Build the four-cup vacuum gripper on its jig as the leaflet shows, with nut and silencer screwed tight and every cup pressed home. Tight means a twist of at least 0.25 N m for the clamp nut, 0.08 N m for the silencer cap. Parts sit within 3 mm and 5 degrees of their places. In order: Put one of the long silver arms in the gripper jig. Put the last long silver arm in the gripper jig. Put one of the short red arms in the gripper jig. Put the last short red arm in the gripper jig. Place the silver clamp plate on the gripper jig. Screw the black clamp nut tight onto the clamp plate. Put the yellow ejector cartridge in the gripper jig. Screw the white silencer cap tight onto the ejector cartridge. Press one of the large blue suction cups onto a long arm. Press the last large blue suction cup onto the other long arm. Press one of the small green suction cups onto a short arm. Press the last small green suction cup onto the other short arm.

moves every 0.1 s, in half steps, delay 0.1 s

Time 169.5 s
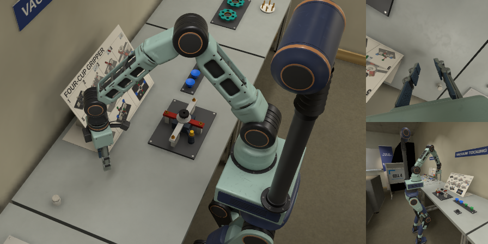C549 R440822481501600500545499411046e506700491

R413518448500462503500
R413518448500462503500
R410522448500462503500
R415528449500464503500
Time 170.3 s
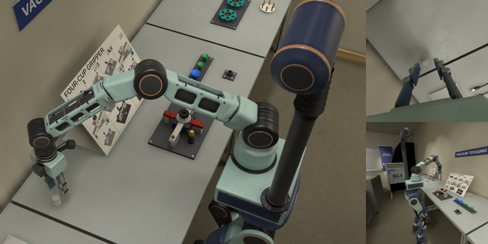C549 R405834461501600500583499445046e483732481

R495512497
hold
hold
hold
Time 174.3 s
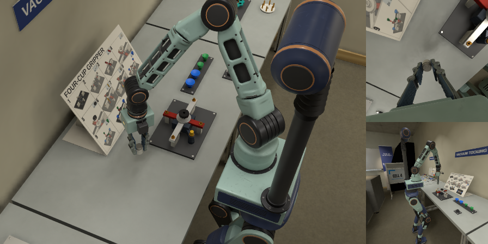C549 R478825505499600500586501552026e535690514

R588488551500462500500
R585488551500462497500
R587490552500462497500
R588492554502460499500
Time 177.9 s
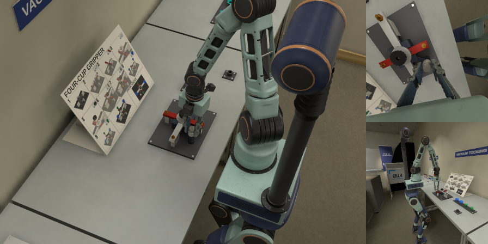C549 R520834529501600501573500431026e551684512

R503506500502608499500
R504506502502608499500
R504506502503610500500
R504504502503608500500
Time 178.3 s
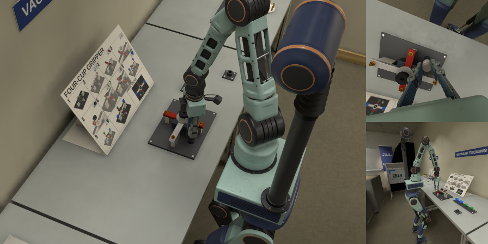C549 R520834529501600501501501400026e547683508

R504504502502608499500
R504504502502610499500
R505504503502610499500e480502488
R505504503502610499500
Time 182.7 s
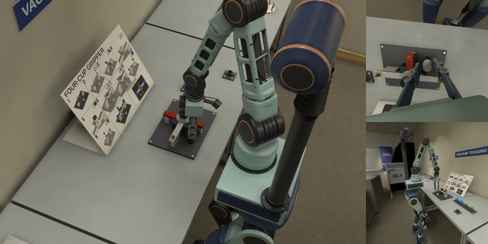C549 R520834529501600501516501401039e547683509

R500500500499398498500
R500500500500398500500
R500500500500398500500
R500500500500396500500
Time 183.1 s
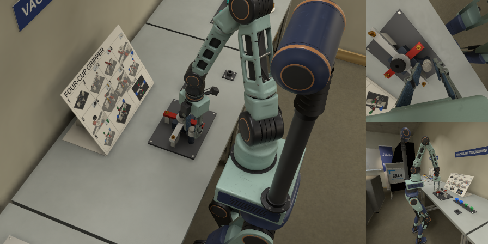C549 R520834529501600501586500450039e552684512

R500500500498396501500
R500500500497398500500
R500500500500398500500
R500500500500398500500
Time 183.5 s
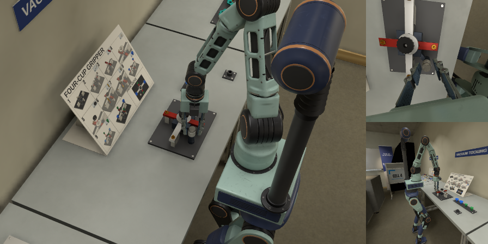C549 R520834529501600501599499515039e557685517

R502500499500398500500e533512530
R501500502500398500500
R501500502500404500500
R500500500500442500500
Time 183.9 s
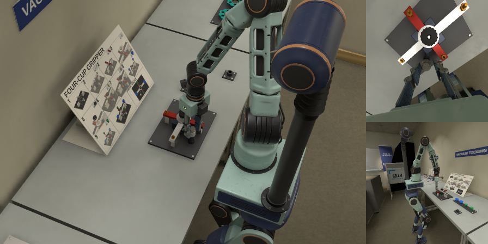C549 R521834529501600501556498583039e564688523

hold
R499500498498498501500
hold
hold
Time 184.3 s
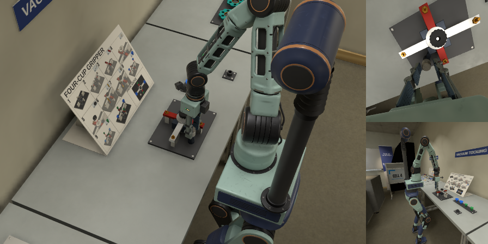C549 R521834529501600501553499585039e565689524

R500500500500502500460
R500500500500504500500
R501500502500506500500
R503500503502514499500
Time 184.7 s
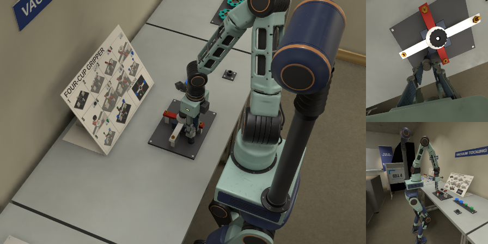C549 R521834529500600500555499583027e565689524

R501500502502548499500
R501500502502584499500
R501500502502600499500
R503500503502604499500
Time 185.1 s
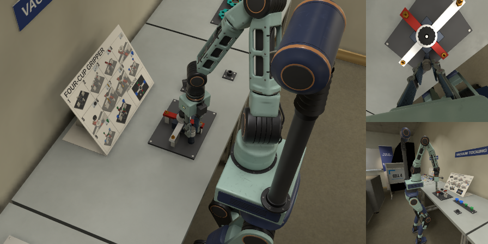C549 R520834529500600501590499544026e560686520

R503500503502606499500
R503500503502606499500
R503500503502606499500
R503500503502604499500
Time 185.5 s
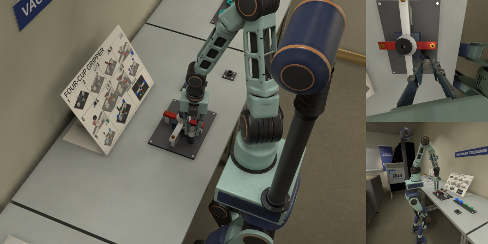C549 R520834528500600501595500469026e554684515

R503500503502606499500
R503500503502604499500
R503500503502604499500
R504500502502606499500
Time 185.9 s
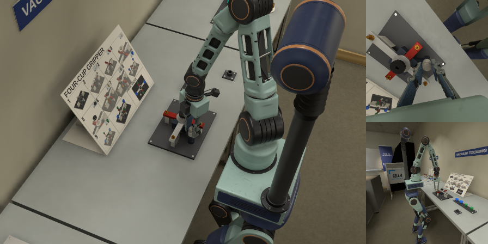C549 R520834529500600501546500411026e549683510

R504500502502606499500
R504500502502604499500
R504500502502604499500
R504500502502604499500
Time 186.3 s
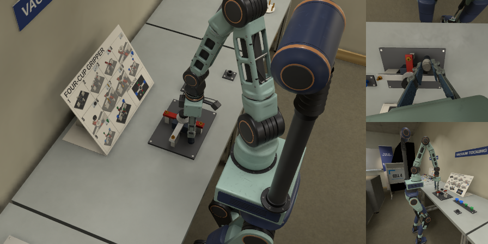C549 R520834529500600500460501408026e545683507

R504500502502604499500
R503500500502606499500
R503500500502606499500
R503500500502604499500
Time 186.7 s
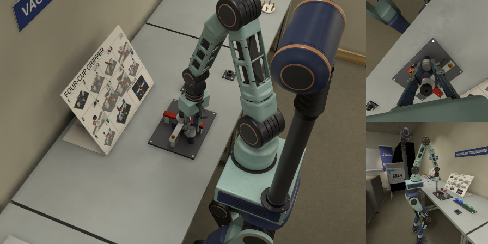C549 R520834529500600500411500454026e541683503

R503500500502604499500
R503500500503604497500e483500480
R502500499503602497500
R502500499502602499500
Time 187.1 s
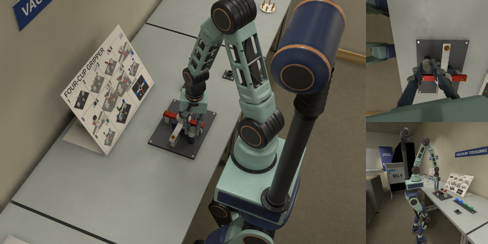C549 R520834529501600501405501531026e537683500

R502500499502602499500
R500500500503604500500
R500500500503602500500
R500500500503602500500
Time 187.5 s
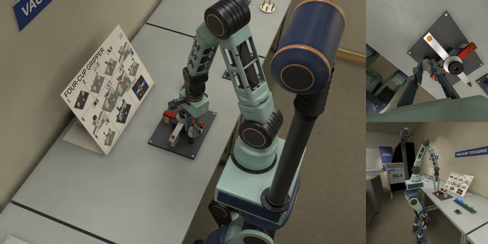C549 R520834528501600500454500589026e533684496

R500498500503602500500
R500498500503602500500
R500498500506602500500
R498498501506596500500
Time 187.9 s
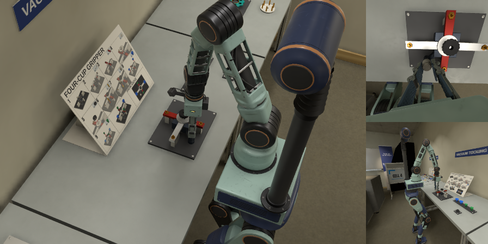C549 R520834528501600500529500596026e528685491

R500498503503560500500
R500498503502520499500
hold
hold
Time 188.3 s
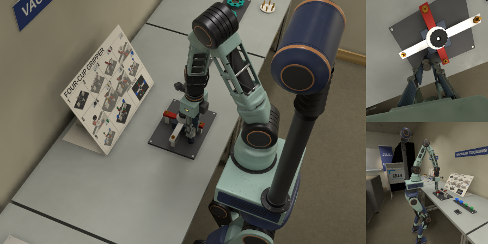C549 R520834528501600500554500584026e526686490

R498498501503496500513
R498498501502486499500
R498498501502450499500
R502502499499414498500
R502502499499400498500
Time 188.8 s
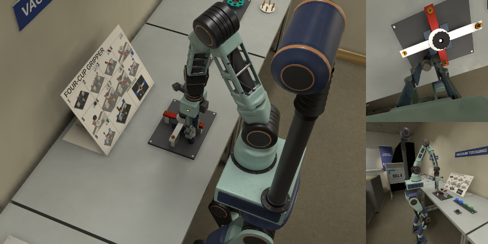C549 R519834528501600500522499598039e528685491

R500500500499398498500
R502500499499398498500
R501500502497396500500
R500500500497398500500
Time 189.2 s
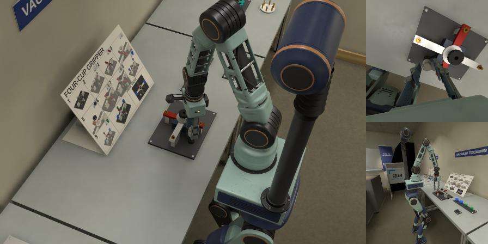C549 R520834528501600501447500585039e533684495

R500500500498398501500
R502500499499398498500
R500498500499396498500
R498498501497396500500
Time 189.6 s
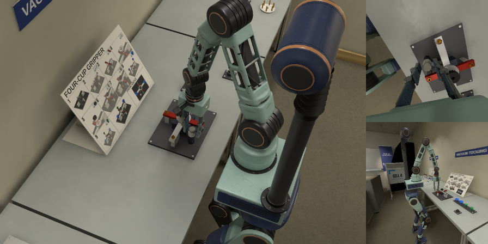C549 R520834528502600501405501532039e537683499

R501500502497398500500
R500502500500400500500
R499500498500396500500
R500500500497396500500
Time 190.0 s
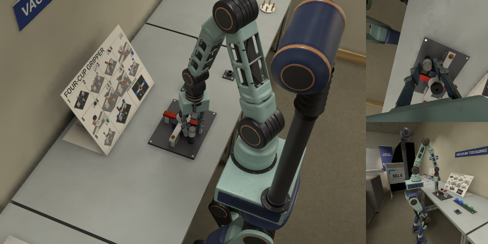C549 R520834528501600501410502456039e541683502

R501500502497398500500
R500500500499398498500
R500500497500398500500
R500500500500398500500
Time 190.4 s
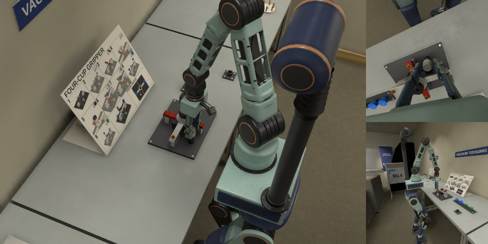C549 R520834528501600501477501403039e545683506

R501500502499398498500e524502525
R500500500499398498500
R500500500498398501500
R502500499498398501500
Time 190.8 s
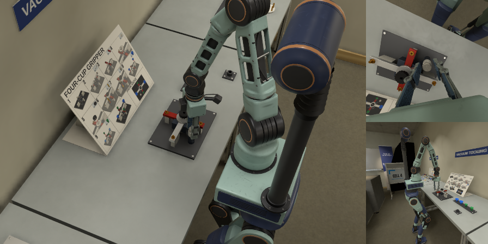C549 R520834529501600501544500410039e550684511

R500500500499398498500
R500500500499398498500
R500500500500398500500
R500500500498398501500
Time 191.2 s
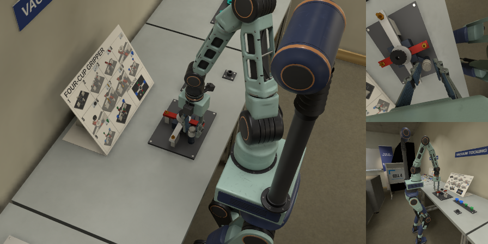C549 R520834529501600501597499476039e555685515

R500500500500398500500
R501500502500396500500
R502500499500396500500
R500500500498398501500
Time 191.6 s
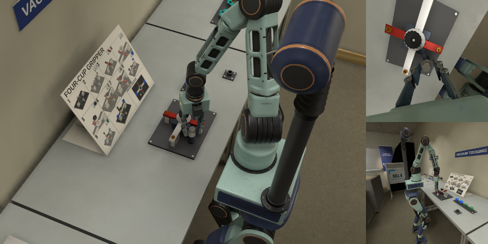C549 R521834529501600501586499552039e560687520

R500500500499404498500
R501500502500440500500
R500500500500478500500
hold
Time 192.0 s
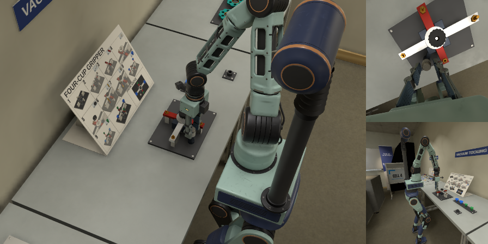C549 R521834529501600501554499584039e564689524

hold
R500500500500504500460
R500500500500506500500
R500500500500506500500
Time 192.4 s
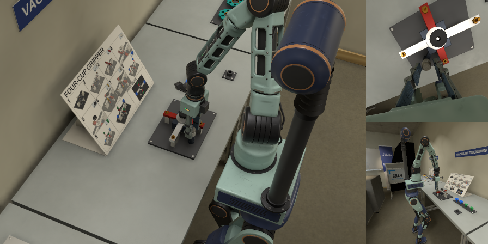C549 R521834529501600501555499584032e564689524

R500500500500514500500
R501500502500548500500
R501500502500584500500
R501500502500602500500
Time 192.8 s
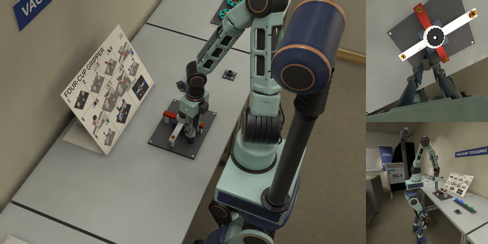C549 R520834529501600500573499568026e561687521

R501500502502606499500
R501500502502606499500
R501500502503606500500
R503500503502606499500
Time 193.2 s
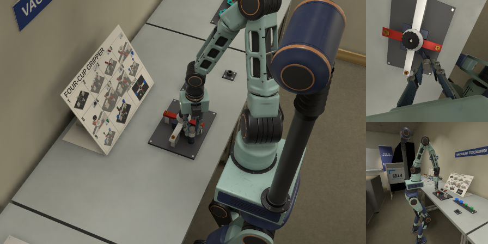C549 R520834528501600500600499496026e555685516

R503500503502606499500
R503500503502608499500
R503500503502608499500
R504500502502606499500
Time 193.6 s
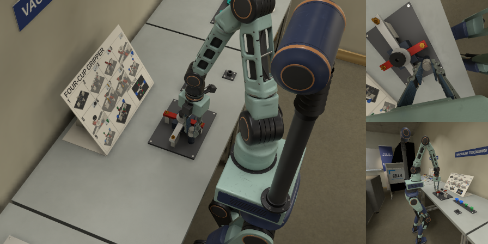C549 R520834528500600500567500426026e550684511

R504500502502604499500
R504500502502606499500
R504500502502606499500
R503500500502608499500
